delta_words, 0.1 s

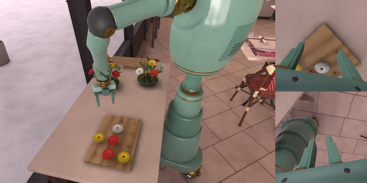R 409 547 1248, 0 100 0, 69 0 73, 22. L -174 616 657, -3 100 -8, 93 6 36, 69. Base. Camera 1551, 0 63 77, 100 0 0

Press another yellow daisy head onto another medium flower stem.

R right 0 L left 20 down 15 near 48 tipaway 1 ccw 3 tipright 1 B500500500
